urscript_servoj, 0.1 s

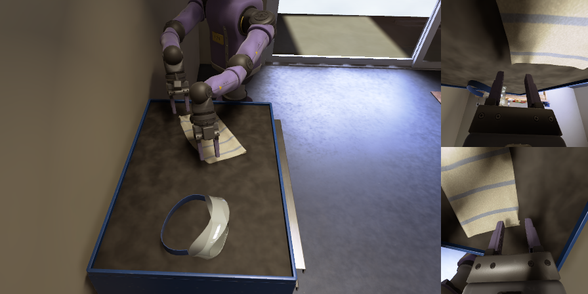R joints 83 -14 -74 47 -108 74 -6, 431 157 1002, 16 34 -93, 90 -43 0, 36. L joints 75 26 -23 31 9 -83 52, 508 393 1000, 20 42 -89, -90 44 0, 36. Torso joints 407. Camera 956 910 1640, -51 -54 -67, -73 68 1
servoj([1.4505, -0.2405, -1.2894, 0.8253, -1.8841, 1.2971, -0.1129]) # right
rq_move(121) # right
servoj([1.3152, 0.4578, -0.4079, 0.5461, 0.1541, -1.4530, 0.9030]) # left
rq_move(119) # left
set_torso([0.407])

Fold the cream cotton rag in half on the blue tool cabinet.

servoj([1.5317, -0.2312, -1.2591, 0.8633, -1.8450, 1.3905, -0.0796]) # right
rq_move(1) # right
servoj([1.3585, 0.4809, -0.3940, 0.6364, 0.1630, -1.5905, 0.8812]) # left
rq_move(0) # left
